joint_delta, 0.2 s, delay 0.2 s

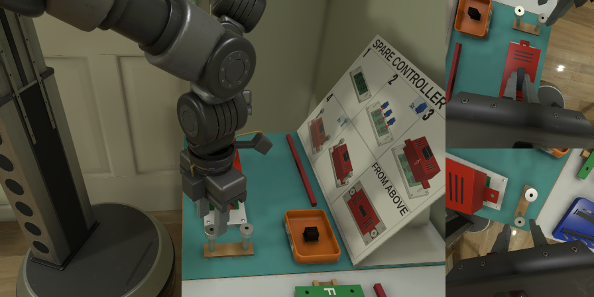R joints 83 27 -123 80 -54 -1 -91, 543 -272 888, -1 0 -100, 83 -56 -1, 39. L joints 60 1 -86 73 -55 -27 -102, 510 -110 906, 16 -40 -90, -92 -38 0, 13. Torso joints 888. Base. Camera 683 -672 1354, -24 76 -60, 95 31 2

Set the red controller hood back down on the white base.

L487496487473529507473487 B500500500
